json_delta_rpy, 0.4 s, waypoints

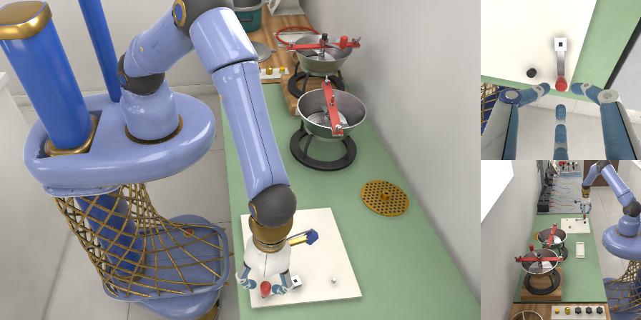R 312 -435 82, 0 -1 -100, -29 -96 1, 39, tips 0 -28 147, 23 14 147, -24 14 147. Base. Camera 234 -757 755, 6 71 -70, 100 -9 -1

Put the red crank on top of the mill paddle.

{"arm": {"position": {"x": 5.2, "y": 0.4, "z": -38.7}, "rotation": {"roll": -0.5, "pitch": -0.4, "yaw": 1.0}, "thumb": {"thumb_x": 0.0, "thumb_y": -0.5, "thumb_z": 0.1}, "index": {"index_x": 0.2, "index_y": 0.0, "index_z": 0.1}, "middle": {"middle_x": 0.2, "middle_y": 0.4, "middle_z": -0.2}}, "base": {"forward": 0.0, "left": -0.1, "turn_left": 0.0}}
